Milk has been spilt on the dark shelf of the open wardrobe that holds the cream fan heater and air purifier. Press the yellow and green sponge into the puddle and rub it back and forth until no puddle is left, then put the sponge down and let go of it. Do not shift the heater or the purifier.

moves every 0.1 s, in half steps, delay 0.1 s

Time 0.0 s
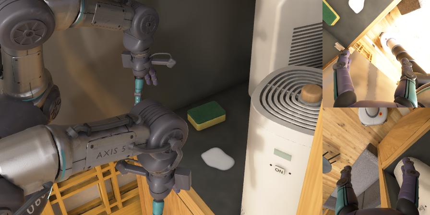C539 R492630347500600500526500596083t500450596i508549597m492549597e447575317 L483628420500600500474500403083t500550596i508451597m492451597e444563387

hold
L505506509500496498500
L512516520501490496500
L518524529501486494500
L520528535501484490500
L521530539502480488500
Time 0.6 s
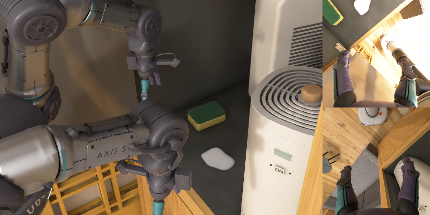C539 R492630347500600500526500596083t500450596i508549597m492549597e447575317 L486631424503600501481501402083t500550596i508451597m492451597e447563390

L523530543501478490500
L524534548502476488500
L526538550502476488500
L528538550502474488500
L529538552502474486500
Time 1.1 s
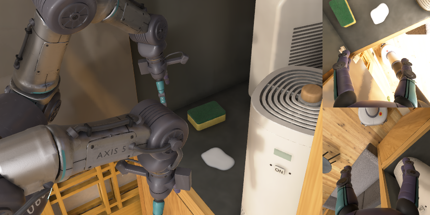C539 R492630347500600500526500596083t500450596i508549597m492549597e447575317 L493641437514599503503503400083t500550596i508451597m492451597e457565400

L530540550502474486500
L530540548502474486500
L528538546502476488500
L528538544502478488500
L529534542502478488500
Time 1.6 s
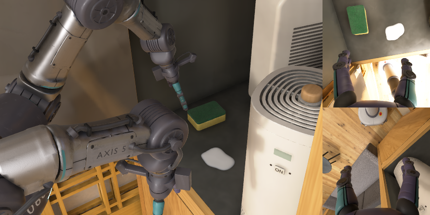C539 R492630347500600500526500596083t500450596i508549597m492549597e447575317 L501652450524597509527502404083t500550596i508451597m492451597e466571414

L527530540502478488500
L522524535501482490500
L518522529501486492500
L512514520501490494500
L505506509
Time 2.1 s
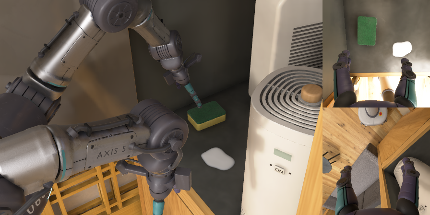C539 R492630347500600500526500596083t500450596i508549597m492549597e447575317 L508659460530594514543500410083t500550596i508451597m492451597e470578424

hold
hold
L500500500
L503508508
L508518515
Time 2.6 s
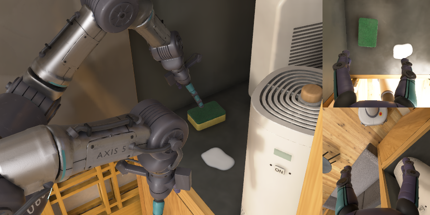C539 R492630347500600500526500596083t500450596i508549597m492549597e447575317 L508660461531594515544500410083t500550596i508451597m492451597e471579425

L512530520
L515536524
L516540528
L516542530
L514540532
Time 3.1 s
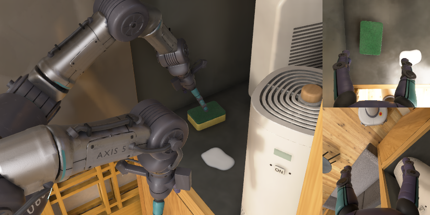C539 R492630347500600500526500596083t500450596i508549597m492549597e447575317 L512669467531594515544500410083t500550596i508451597m492451597e475587431

L512536530
L511532526500498500500
L510526519
L507514511
L501504504
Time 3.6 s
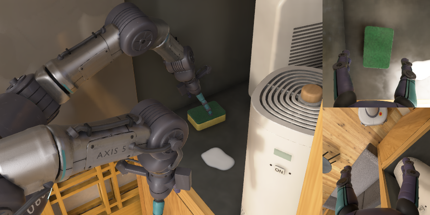C539 R492630347500600500526500596083t500450596i508549597m492549597e447575317 L515678474531594515545500411083t500550596i508451597m492451597e478598436

hold
hold
L502506500
L506514503t500499500i500501500m500501500
L506520503
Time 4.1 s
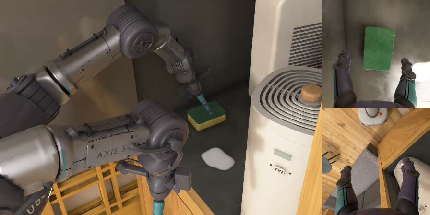C539 R492630347500600500526500596083t500450596i508549597m492549597e447575317 L516679474531594515545500411083t500550596i508451597m492451597e478599436

L506522503
L508524501
L510524501t500499500i500501500m500501500
L510526501
L508526501
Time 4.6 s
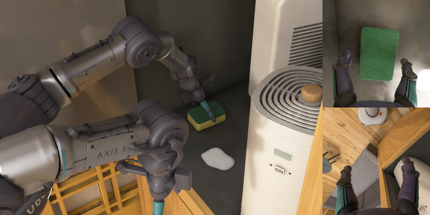C539 R492630347500600500526500596083t500450596i508549597m492549597e447575317 L518686475531594515545500411083t500548596i508452597m492452597e480606437

L508522503
L506518501
L502510500
hold
hold
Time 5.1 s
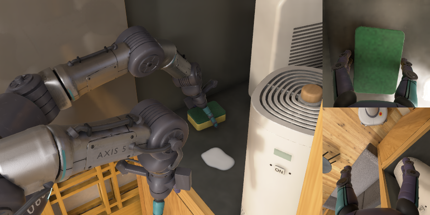C539 R492630347500600500526500596083t500450596i508549597m492549597e447575317 L520691475531594515545500411083t500548596i508453597m492453597e480612437

Lt500498500i500501500m500501500
Lt500495500i500505500m500505500
L500500500t500492500i500508500m500508500
Lt500490500i500510500m500510500
Lt500490500i500511500m500511500
